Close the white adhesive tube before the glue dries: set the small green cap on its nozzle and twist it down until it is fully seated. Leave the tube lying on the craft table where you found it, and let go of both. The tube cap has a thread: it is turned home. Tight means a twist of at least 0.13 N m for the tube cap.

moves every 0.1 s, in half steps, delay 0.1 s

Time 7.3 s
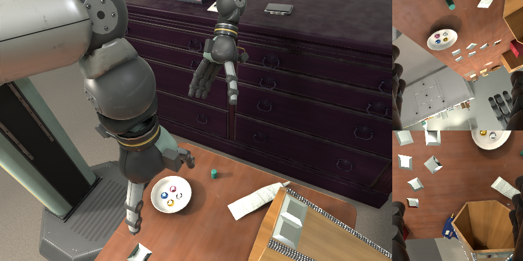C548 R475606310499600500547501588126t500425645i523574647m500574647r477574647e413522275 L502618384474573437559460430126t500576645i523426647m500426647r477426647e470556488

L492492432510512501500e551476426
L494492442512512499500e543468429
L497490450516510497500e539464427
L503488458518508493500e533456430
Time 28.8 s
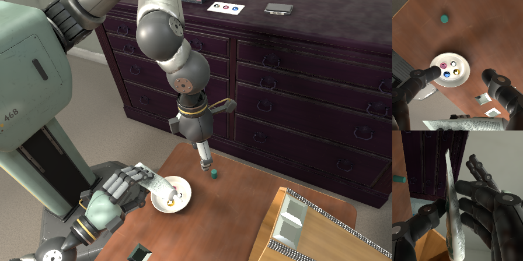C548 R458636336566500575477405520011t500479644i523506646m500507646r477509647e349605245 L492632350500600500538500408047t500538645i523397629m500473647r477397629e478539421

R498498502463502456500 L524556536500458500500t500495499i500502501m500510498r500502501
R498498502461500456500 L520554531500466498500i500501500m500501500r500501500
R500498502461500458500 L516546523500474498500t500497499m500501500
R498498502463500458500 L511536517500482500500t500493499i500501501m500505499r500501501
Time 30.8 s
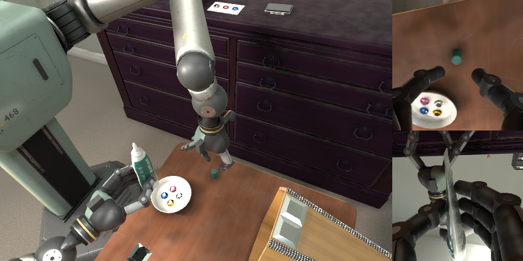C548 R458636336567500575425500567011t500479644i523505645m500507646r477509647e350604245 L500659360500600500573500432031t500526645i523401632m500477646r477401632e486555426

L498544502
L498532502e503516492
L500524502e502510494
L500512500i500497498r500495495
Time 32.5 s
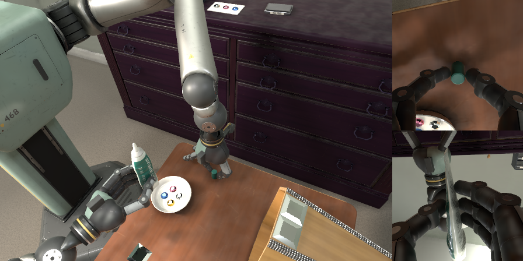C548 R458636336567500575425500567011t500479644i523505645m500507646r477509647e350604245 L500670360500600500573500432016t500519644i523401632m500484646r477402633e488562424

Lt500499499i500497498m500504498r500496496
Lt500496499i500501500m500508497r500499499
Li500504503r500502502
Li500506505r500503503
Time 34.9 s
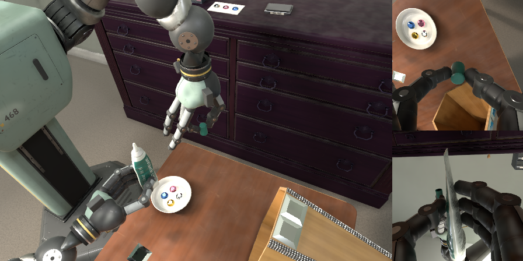C548 R458636336567499575425500567011t500479644i523505645m500507646r477509647e350604245 L494614357501600499588500548013t500517644i523418643m500486646r477413641e471528429

L482432493500438500500e463462484
L473440488500440500500e465466484
L463452482500440502500e469474482
L454462477498438502500e469476480
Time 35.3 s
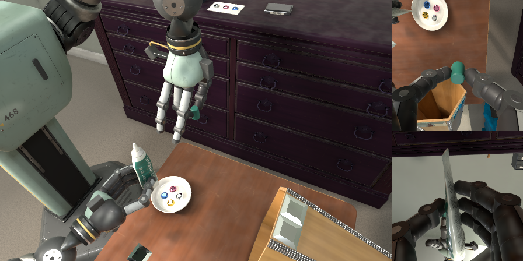C548 R458636336567499575425500567011t500479645i523505645m500507646r477509647e350603245 L490599355500600499556500583013t500517644i523417643m500486646r477413641e462519427

L442474470498438500500e474482478
L434482464500440500500e478486475
L423492459500438502500e486494469
L421500457498440502500e488496469
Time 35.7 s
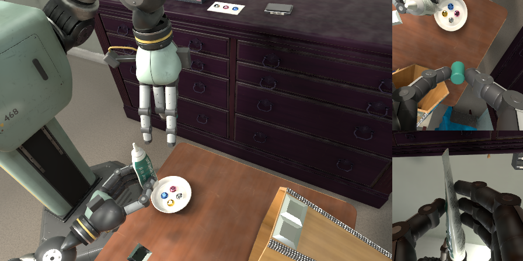C548 R458636336567499575425500567011t500479645i523505645m500507646r477509647e350604245 L478593348500600499512500599013t500517644i523417643m500486646r477413641e456514422

L429504463498448500500e486496471
L438502470498458500500e490500473
L457500479498470502500
R500498502 L473500488498480502500
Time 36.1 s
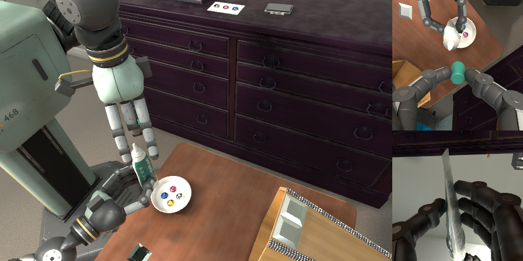C548 R458636336567499575425500567011t500479645i523505645m500507646r477509647e350604245 L462593339501600500473501596013t500517644i523417643m500486646r477413641e453513416

L488500497
L496500502500498500500
hold
hold
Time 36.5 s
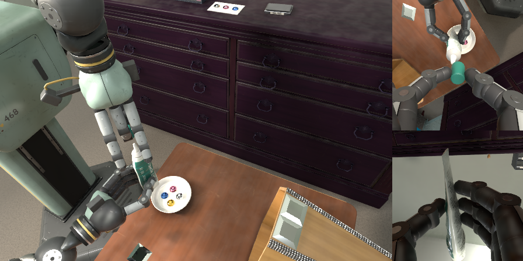C548 R458636336567500575425500567011t500479645i523505645m500507646r477509647e350604245 L459593337500600499464501593013t500517644i523417643m500486646r477413641e453514415

L504508496
L507516491500500502500
L508518493
L504518498500500500500
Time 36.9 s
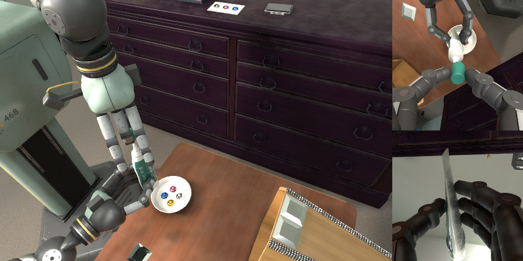C548 R458636336567499575425500567011t500479645i523505645m500507646r477509647e350604245 L460595336500600500464500593013t500517644i523417643m500486646r477413641e454515413

L500518502
L498516504
L498514504
L498514502
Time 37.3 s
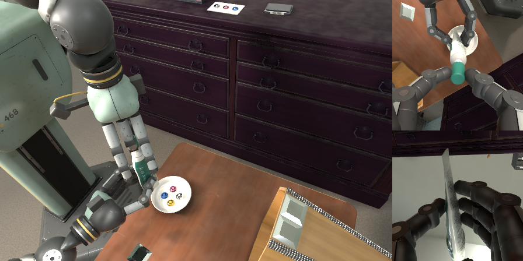C548 R458636336567499575425500567011t500479645i523505645m500507646r477509647e350604245 L460599336500600500464500593013t500517644i523417643m500486646r477413641e456517412

L498508502
hold
hold
L500502504t500493498i500499500m500512496
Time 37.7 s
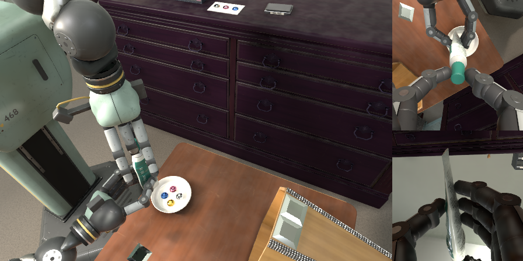C548 R458636336567499575425500567011t500479645i523505645m500507646r477509647e350604245 L460601336500600500464500593013t500517644i523417643m500486646r477413641e457518412

L500506504500500498500t500485494i500497499m500523489r500494496
Rt500510496 L500506504t500477488i500499500m500535479
L498504502t500475487i500502501m500537477r500496498
L498504502t500475487r500499499
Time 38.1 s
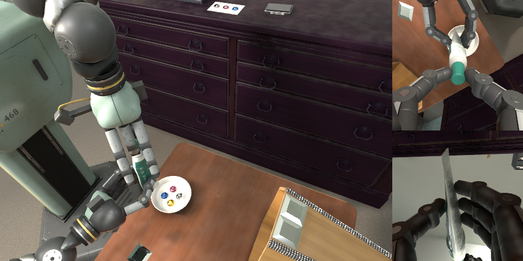C548 R458636336567500575425500567011t500479645i523505645m500507646r477509647e350604245 L460603336500600500464500593011t500516644i523415642m500487646r477410639e458518412

L498502504500504500500i500503501r500501501
L498500504500522500500t500476488i500503501r500503502
L498500504502546500500i500503501r500504502e486488497
L498502502502576500500i500503501r500502501
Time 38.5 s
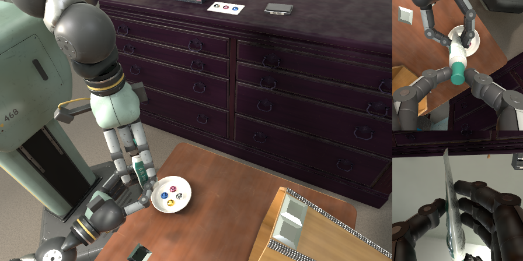C548 R458636336567500575425500567011t500479645i523505645m500507646r477509647e350604245 L460603336500600500475500597010t500515644i523420644m500487646r477411640e458518412

L496502504502596500500r500502501
L496502506500606500500r500504502e476482502
L498502506500608500500
L498500506502608500500
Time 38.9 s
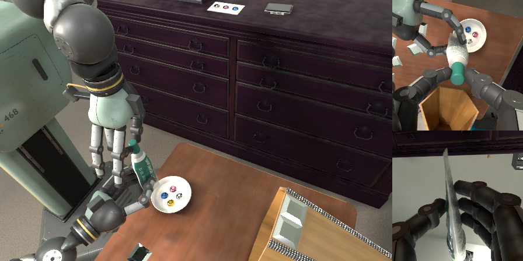C548 R458636336567500575425500567011t500479644i523505645m500507646r477509647e350604245 L460603336500600500545500589010t500515644i523422645m500487646r477415642e453514413

L498502506502610500500r500503501e472482498
L498502506500608500500
L498502506500610500500r500503501
L500502506500608498500r500503501e494496496
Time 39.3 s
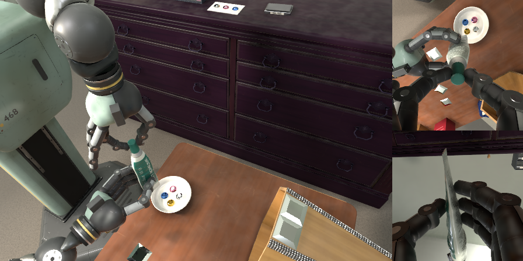C548 R458636336567499575425500567011t500479644i523505645m500507646r477509647e350604245 L460603337500600500596500527010t500515644i523422645m500487646r477419644e447510413

L500502506502608498500e504502498
L502502506502608500500e504504498
L502502504502608500500e504504498
L500500504500608500500e504502498
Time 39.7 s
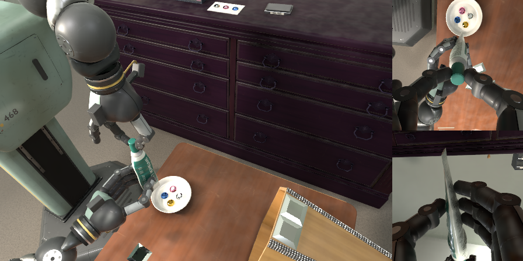C548 R458636336567500575425500567011t500479644i523505645m500507646r477509647e350604245 L460603337500600500586500448010t500515644i523422645m500487646r477422645e446509414

L500500504500608500500e504502498
L502502504500608498500e500500496
L502502502500608498500e502502496
L502502502502608500500e506506496
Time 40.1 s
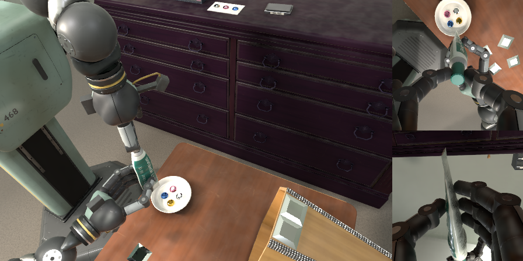C548 R458636336567500575425500567011t500479644i523505645m500507646r477509647e350604245 L461603337500600500521500402010t500515644i523422645m500487646r477422645e446509414

L502502502502608500500e502504494
L502502502500608500500e502502496
L500500502500608500500e500500496
L500502502500598500500e502502494
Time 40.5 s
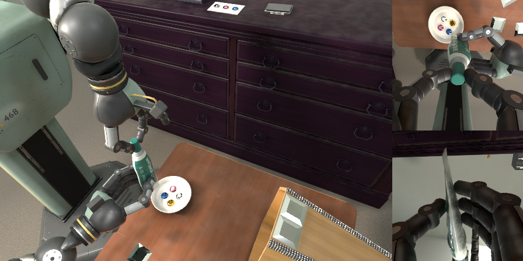C548 R458636336567500575425500567011t500479644i523505645m500507646r477509647e350604245 L461603337500600500442500418010t500515644i523422645m500487646r477422645e446509414

L500502500500588498500e499502492
L500502500500578498500e504504494
L500500502502568500500
L500500502502560500500
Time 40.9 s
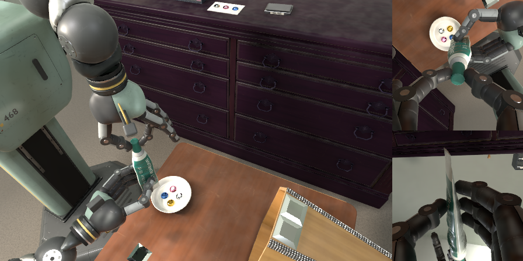C548 R458636336567500574426500567011t500480644i523506646m500508647r477510647e350604245 L461603336500600500405500469010t500515644i523422645m500487646r477422645e446509413

L498502502500552500500
Rt500507498i500493496m500493497r500491496 L498502502500544500500
L498502502500534500500
L498500502500520500500
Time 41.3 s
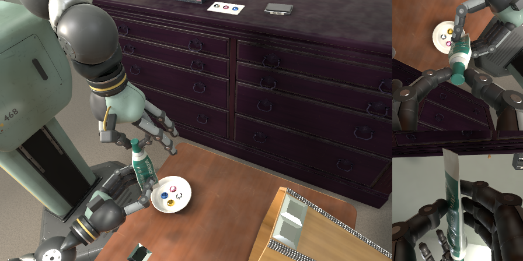C548 R458636336567500574426500567011t500481643i523507646m500509647r477510648e350604245 L461603336500600500400500504010t500515644i523422645m500487646r477422645e443508412

hold
hold
Lt500480491m500531483
Lt500489497i500501501m500520492r500501501
Lt500511506i500502501m500496503r500502501
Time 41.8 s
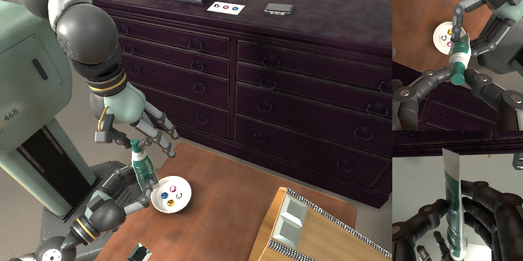C548 R458636336567500574426500567011t500481643i523507646m500509647r477510648e350604245 L461603336500600501400500509011t500515644i523422645m500487646r477422645e443508412

Lt500541507i500503502m500465507r500503502
Lt500555501i500503501m500444501r500503501
Lt500545498m500456500r500503501
Lt500531493m500475496
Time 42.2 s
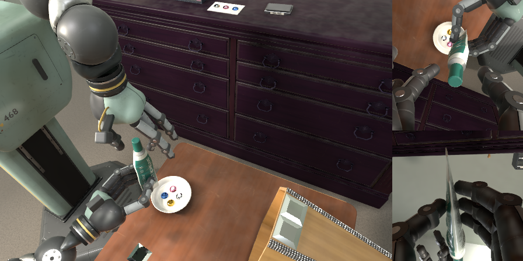C548 R458636336567499574426500567011t500479644i523505645m500507646r477508646e350604245 L461603336500600501400500510067t500544652i523424646m500459653r477424646e443508412

Lm500484495
Lt500508497
Lt500503498i500503500m500495497r500502500
R500500502505500508500 L502498500498496500500t500497499i500506500m500504499r500505500
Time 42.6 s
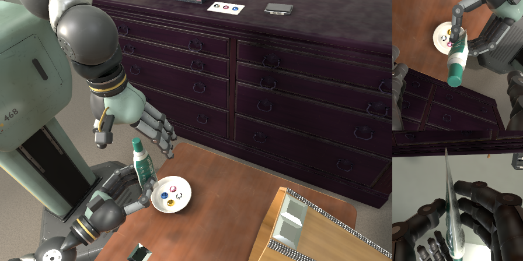C548 R458636336567499575425500567011t500478644i523505644m500507646r477508646e350604245 L461603336500600501400500510126t500573646i523426646m500429647r477426647e443508412

R500498502513500515500 L504498500498490500500t500493499i500509500m500508500r500508500
R498498502522500523500 L504498500500486502500t500491500i500510500m500510500r500510500
R498500502528500532500 L504498498500482502500t500490500i500510500m500510500r500510500
R498500502533500538500e502498500 L506498496500478500500t500491500i500510500m500511500r500511500
